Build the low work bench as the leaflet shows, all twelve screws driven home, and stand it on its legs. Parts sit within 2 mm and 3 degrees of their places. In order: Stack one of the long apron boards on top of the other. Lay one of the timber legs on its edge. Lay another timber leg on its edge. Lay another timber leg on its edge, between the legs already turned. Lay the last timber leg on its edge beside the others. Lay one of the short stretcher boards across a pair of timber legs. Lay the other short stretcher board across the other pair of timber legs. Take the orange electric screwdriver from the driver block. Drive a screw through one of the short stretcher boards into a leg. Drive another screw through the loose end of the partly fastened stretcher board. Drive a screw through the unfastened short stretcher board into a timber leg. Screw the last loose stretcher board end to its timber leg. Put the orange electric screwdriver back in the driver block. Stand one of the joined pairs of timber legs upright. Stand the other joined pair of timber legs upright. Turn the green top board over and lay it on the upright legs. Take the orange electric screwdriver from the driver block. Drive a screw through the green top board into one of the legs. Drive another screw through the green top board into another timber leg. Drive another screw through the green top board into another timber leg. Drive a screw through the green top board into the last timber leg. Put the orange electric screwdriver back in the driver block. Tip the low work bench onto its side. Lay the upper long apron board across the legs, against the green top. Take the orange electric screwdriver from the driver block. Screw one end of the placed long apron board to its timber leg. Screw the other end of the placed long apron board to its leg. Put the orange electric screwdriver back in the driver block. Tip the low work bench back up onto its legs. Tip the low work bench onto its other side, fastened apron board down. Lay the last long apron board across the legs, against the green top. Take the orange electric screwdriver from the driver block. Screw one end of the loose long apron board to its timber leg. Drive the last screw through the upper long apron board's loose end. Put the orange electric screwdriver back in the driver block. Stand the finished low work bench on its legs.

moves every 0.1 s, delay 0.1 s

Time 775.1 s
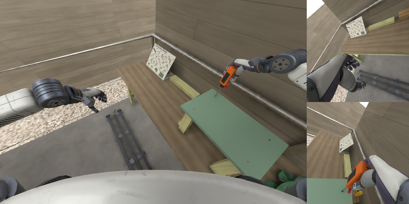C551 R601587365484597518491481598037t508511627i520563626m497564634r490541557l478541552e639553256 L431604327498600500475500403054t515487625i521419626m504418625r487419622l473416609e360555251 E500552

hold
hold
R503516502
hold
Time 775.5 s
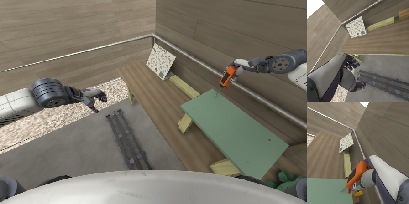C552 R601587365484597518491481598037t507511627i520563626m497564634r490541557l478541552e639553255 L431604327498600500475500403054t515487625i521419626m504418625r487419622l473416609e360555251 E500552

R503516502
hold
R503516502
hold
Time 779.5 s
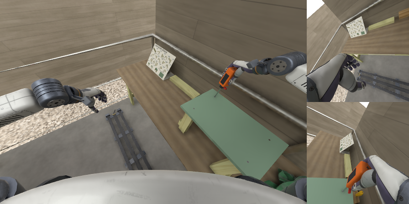C551 R601589365484597518491481598037t507511627i520563626m497564634r490541557l478541552e639554256 L431604327499600500475500403054t515487625i521419626m504418625r487419622l473416609e360555251 E500552

R504520501
hold
R504519501
hold
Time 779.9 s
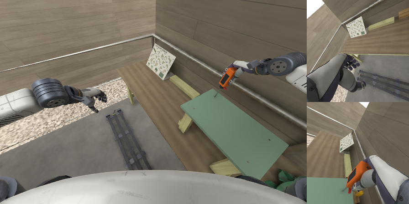C551 R601589365484597518491480598037t507511627i520563626m497565634r490541557l478541552e639554255 L431604327499600500475500403054t515487625i521419626m504418625r487419622l473416609e360555251 E500552

hold
hold
R503520502
R503521502
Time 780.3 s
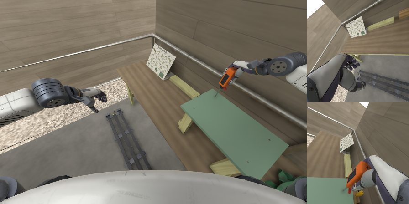C551 R601589365484597518491480598037t507511627i520563626m497565634r490541557l478541552e639554255 L431604327499600500475500403054t515487625i521419626m504418625r487419622l473416609e360555251 E500552

R504521501
R504521501
hold
hold
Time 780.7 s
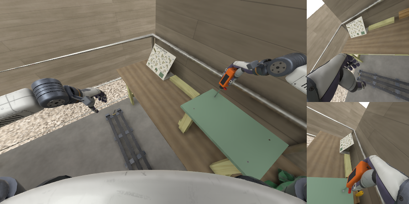C551 R601589365484597518491480598037t506511627i520563626m497565634r490541557l478541552e639554255 L431604327499600500475500403054t515487625i521419626m504418625r487419622l473416609e360555251 E500552

hold
hold
hold
hold
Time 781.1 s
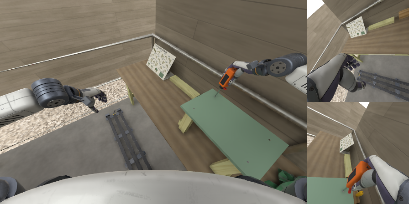C551 R601589365484597518491480598037t506511627i520563626m497565634r490541557l478541552e639554255 L431604327499600500475500403054t515487625i521419626m504418625r487419622l473416609e360555251 E500552

hold
hold
hold
hold
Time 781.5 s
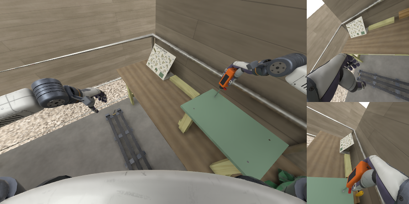C551 R601590365484597518491480598037t506511627i520563626m497565634r490541557l478541552e639554255 L431604327499600500475500403054t515487625i521419626m504418625r487419622l473416609e360555251 E500552

hold
hold
hold
R504514502
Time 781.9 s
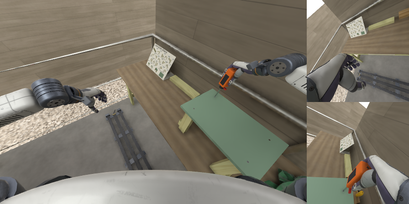C551 R601590365484597518490480598037t506512627i520563626m497565634r490541557l478541552e639554255 L431604327499600500475500403054t515487625i521419626m504418625r487419622l473416609e360555251 E500552

R504509501
R504503502
R503498501
R502495500
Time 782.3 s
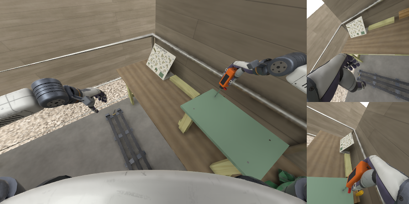C552 R601589364484597517491481598037t507512627i520563626m497565634r490541557l478541552e638554254 L430604327498600500475500403054t515487625i521419626m504418625r487419622l473416609e360555250 E500552

R501493499
R500489499
R499487498
R499483499500501500500t503527499m504484495
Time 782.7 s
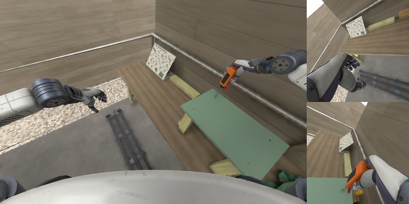C552 R601587364484597517492482598037t509511627i520563627m497564634r490541557l478541552e638553254 L430604327498600500475499403054t515487625i521419626m504418625r487419622l473416609e359555250 E500552

R500481499
R499481499499501501500
R498485499m504484496
R499491499
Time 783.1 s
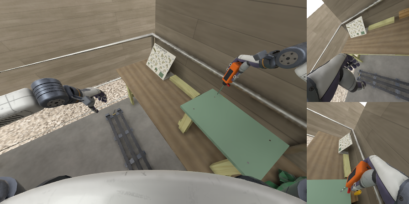C552 R601581363484597516494482598037t509511627i520563627m497564634r490541557l478541552e638552254 L430604327498600500475499403054t515487625i521419626m504418625r487419622l473416609e359555250 E500552

R500496499
hold
hold
hold
hold
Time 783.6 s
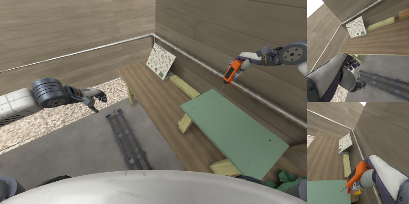C552 R601578363483597516494483598037t509511627i520563627m497564635r490541557l478541552e638552255 L430604327498600500475499403054t515487625i521419626m504418625r487419622l473416609e359555250 E500552

hold
R499500499
hold
R500500500
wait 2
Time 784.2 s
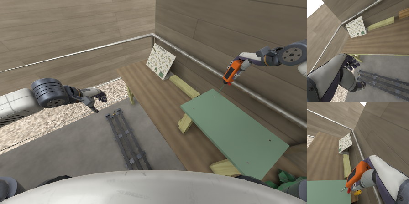C552 R601579363483597516494483598037t509511627i520563627m497564635r490541557l478541552e638552255 L430604327498600500475499403054t515487625i521419626m504418625r487419622l473416609e359555250 E500552

hold
B501501499
B506504497
B513508494
B520513491
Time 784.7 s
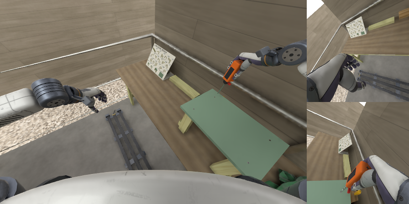C552 R601579363483597516494482598037t509511627i520563627m497564635r490541557l478541552e638552255 L430604327498600500475500403054t515487625i521419626m504418625r487419622l473416609e359555250 E500552

B527518487
B533522484
L498501502500500499500 B538526482
B542530480
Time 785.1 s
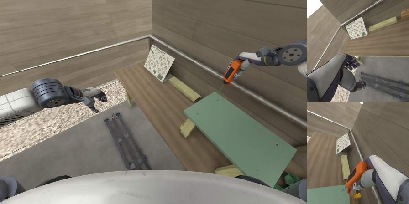C552 R601579363483597516494483598037t509511627i520563627m497564635r490541557l478541552e639552254 L430604327498600500475499403054t515487625i521419626m504418625r487419622l473416609e360555247 E500552

B547534477
R499499500 L499501500 B550537475
B552540474
B553543473
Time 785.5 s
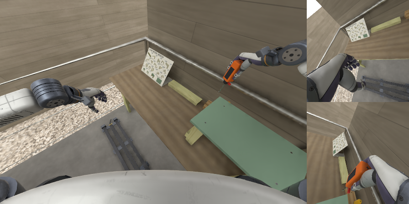C552 R601579363483597516494482598037t509511627i520563627m497564635r490541557l478541552e637552255 L430604327499600500475500403054t515487625i521419626m504418625r487419622l473416609e359555250 E500552

B553545472
B553547472
B553549471
B551549472
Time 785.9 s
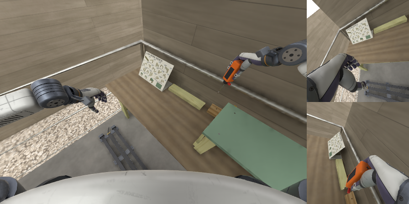C552 R601579363483597516494483598037t509511627i520563627m497564635r490541557l478541552e640552253 L430604327499600500475500403054t515487625i521419626m504418625r487419622l473416609e361555246 E500552

B549548473
B545546475
Rm504484496 B541545476
B537542478
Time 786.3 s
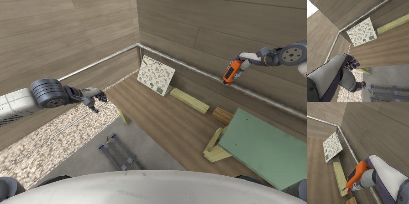C552 R601579363483597516494483598037t509511627i520563627m497564635r490541557l478541552e640552253 L430604327499600500475500403054t515487625i521419626m504418625r487419622l473416609e362554246 E500552

B533538480
B528533483
B523528485
B517522488
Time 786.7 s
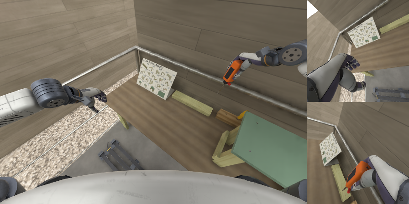C552 R601579363484597516494483598037t509511627i520563627m497564635r490541557l478541552e640552254 L431604327499600500475500403054t515487625i521419626m504418625r487419622l473416609e361554247 E500552

B512516492
B508510495
hold
hold
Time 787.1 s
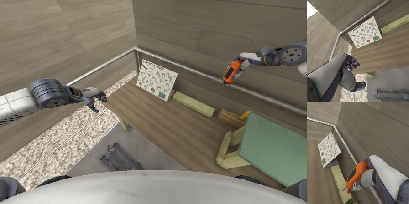C552 R601579363484597516494483598037t509511627i520563627m497564635r490541557l478541552e639552254 L431604327499600500475500403054t515487625i521419626m504418625r487419622l473416609e360554249 E500552

R502500499
R505503498500503500500
R509508498500507500500
R518517499500513500500
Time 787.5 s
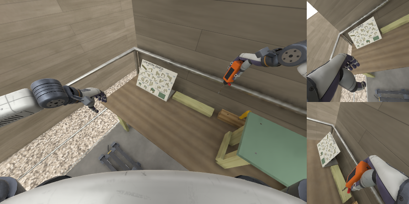C552 R602580363484597517497483598037t509511627i520563627m497564635r490541557l478541552e638552254 L430604327499600500475500403054t515487625i521419626m504418625r487419622l473416609e359554250 E500552

R527525500501518500500
R535533501500521500500
R540536502500524500500
R541539504500525500500
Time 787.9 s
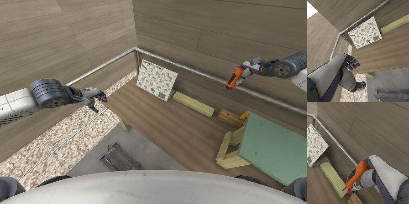C552 R614591364488597520521483596037t509511627i520563627m497564635r490541557l478541552e639553250 L430604327499600500475500403054t515487625i521419626m504418625r487419622l473416609e359554250 E500552

R540540506500526500500
R539540506500525499500
R540539504500525499500
R540540502500525499500
